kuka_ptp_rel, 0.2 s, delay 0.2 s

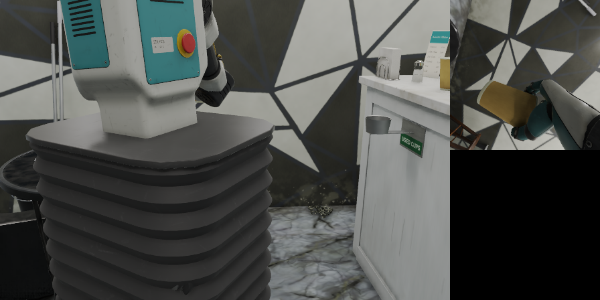R joints 23 47 65 -32 -59 2, 430 -766 939, -40 -88 -26, 91 -42 0, 73, tips 15 2 124, 24 89 125, 6 91 125, -10 42 58, -22 41 53. Torso joints 283. Base. Camera -522 521 1119, 52 -80 -29, -84 -54 -1

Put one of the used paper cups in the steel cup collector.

PTP_REL {A1 0.17, A2 -0.19, A3 0.09, A4 -0.22, A5 -0.17, A6 -0.20}
GRIP(57.6)
SET_base({forward -29.0, left -17.6, turn_left -4.78})
